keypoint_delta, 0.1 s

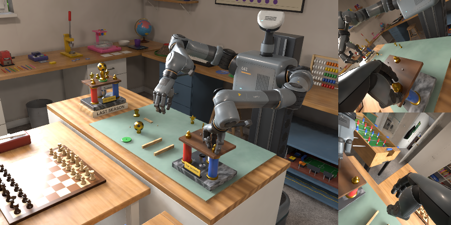R -6 548 1279, 0 100 0, -54 0 -84, 30, tips 17 24 124, 26 70 124, 6 70 124, -13 40 67. L 192 624 1075, -1 100 2, 27 3 -96, 30, tips 17 -23 123, 26 -70 125, 6 -70 125, -13 -40 67. Base. Camera 799, 1 40 91, 100 -2 0

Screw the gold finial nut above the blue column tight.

R501499500497501496502501503t500500500i500500500m500500500r500500500 L503500500512500511483501487t500500500i500500500m500501500r500500500
